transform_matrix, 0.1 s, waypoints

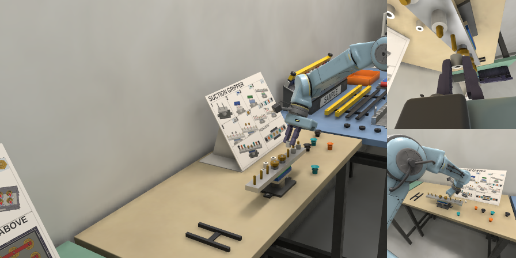R 626 -95 140, 13 48 -87, -97 26 0, 16. Base. Camera 28 1241 715, 56 -76 -34, -81 -58 -5
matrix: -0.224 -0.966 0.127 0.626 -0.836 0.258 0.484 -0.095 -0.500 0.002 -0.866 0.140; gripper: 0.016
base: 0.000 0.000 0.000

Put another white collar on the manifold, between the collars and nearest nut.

matrix: -0.223 -0.967 0.123 0.625 -0.840 0.254 0.479 -0.095 -0.495 0.004 -0.869 0.137; gripper: 0.000
